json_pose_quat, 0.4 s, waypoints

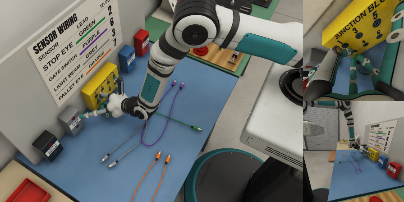R 707 192 65, 87 0 -50, -50 1 -87, 19, tips 0 -16 146, 113 -37 129, 11 15 148, -11 13 147, -113 -37 129. Base. Camera 207 618 958, 30 -49 -82, -86 -51 -1
{"arm": {"position": [0.707, 0.192, 0.065], "rotation": [0.356, -0.609, 0.614, -0.354], "gripper": 0.019, "thumb": [0.000, -0.016, 0.146], "index": [0.113, -0.037, 0.129], "middle": [0.011, 0.015, 0.148], "ring": [-0.011, 0.013, 0.147], "little": [-0.113, -0.037, 0.129]}, "base": [0.000, 0.000, 0.000]}

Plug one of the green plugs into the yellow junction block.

{"arm": {"position": [0.714, 0.190, 0.068], "rotation": [0.373, -0.600, 0.602, -0.372], "gripper": 0.025, "middle": [-0.027, 0.001, 0.120], "ring": [0.026, 0.002, 0.122]}}
